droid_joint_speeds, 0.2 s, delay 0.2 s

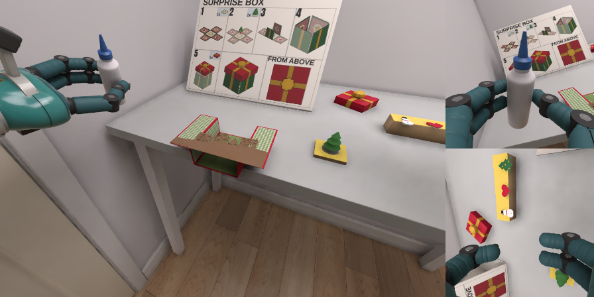R joints 32 52 -6 115 40 -103 -131, 489 -376 146, 45 -17 -88, -82 32 -48, 42, tips 0 -30 129, 12 29 131, -12 29 130. L joints 6 28 -9 121 30 -26 68, 508 185 150, 90 -42 -9, -42 -84 -34, 25, tips 0 22 145, 12 -20 147, -12 -21 146. Torso joints 484. Base. Head 0 38. Camera 195 0 252, 79 0 -62, 0 -100 0

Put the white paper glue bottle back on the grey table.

[0.45, 0.19, -0.34, -0.76, 0.61, -0.10, -0.14, 0.67, 0.000, 0.000, 0.000, 0.000, 0.000, 0.000, 0.000, 0.000, 0.000, 0.00, 0.00, 0.00, 0.00, 0.00, 0.00, 0.00, 0.92, 0.000, 0.000, 0.000, 0.000, 0.000, 0.000, 0.000, 0.000, 0.000, -0.001, 0.000, 0.000, 0.00, 0.00, 0.00]
